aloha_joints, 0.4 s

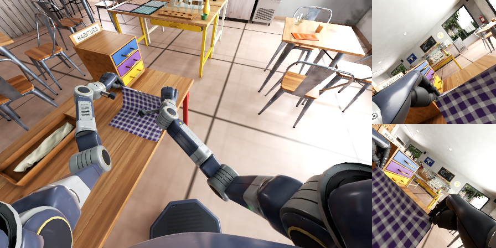R joints -28 31 -11 74 -48 -52 55, 639 38 152, 58 -3 -82, 82 -4 58, 0, tips 15 47 124, 24 54 127, 2 48 126, -12 45 120, -27 49 109. L joints 18 51 1 42 59 -43 -65, 770 294 152, 54 -19 -82, -78 27 -57, 0, tips 10 -47 123, 21 -49 125, 3 -53 127, -11 -44 120, -28 -49 109. Torso joints 590. Base. Head -6 54. Camera 107 -6 660, 58 -6 -81, -10 -100 0
[0.321, 0.890, 0.015, 0.727, 1.030, -0.747, -1.134, 0.00, 0.010, -0.047, 0.123, 0.021, -0.049, 0.125, 0.003, -0.053, 0.127, -0.011, -0.044, 0.120, -0.028, -0.049, 0.109, -0.492, 0.540, -0.188, 1.294, -0.834, -0.911, 0.960, 0.00, 0.015, 0.047, 0.124, 0.024, 0.054, 0.127, 0.002, 0.048, 0.126, -0.012, 0.045, 0.120, -0.027, 0.049, 0.109, 0.590, 0.000, 0.000, 0.000, -0.098, 0.949]

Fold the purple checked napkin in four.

[0.345, 0.840, 0.018, 0.794, 1.029, -0.778, -1.132, 0.00, 0.019, -0.073, 0.110, 0.019, -0.034, 0.119, 0.005, -0.041, 0.121, -0.011, -0.044, 0.120, -0.028, -0.049, 0.109, -0.520, 0.512, -0.198, 1.317, -0.863, -0.939, 0.993, 0.00, 0.019, 0.076, 0.110, 0.019, 0.032, 0.117, 0.004, 0.038, 0.121, -0.012, 0.045, 0.120, -0.027, 0.049, 0.109, 0.590, 0.000, 0.000, -0.001, -0.097, 0.949]
